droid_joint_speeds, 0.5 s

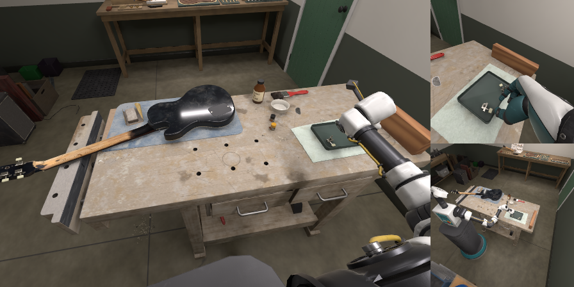R joints 5 61 83 25 -69 93, 434 -682 142, 35 3 -94, 7 -100 0, 7, tips 15 31 124, 16 63 126, 6 43 75, -10 40 66, -21 39 59. Torso joints 461. Base. Head -18 48. Camera 65 -33 661, 64 -20 -74, -31 -95 -1

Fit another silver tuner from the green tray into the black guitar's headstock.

[0.00, 0.00, 0.00, 0.00, 0.00, 0.00, 0.92, 0.000, 0.000, 0.000, 0.000, 0.000, 0.000, 0.000, 0.000, 0.000, 0.000, 0.000, 0.000, 0.000, 0.000, 0.000, 0.000, -0.005, -0.067, 0.024, 0.00, 0.00]
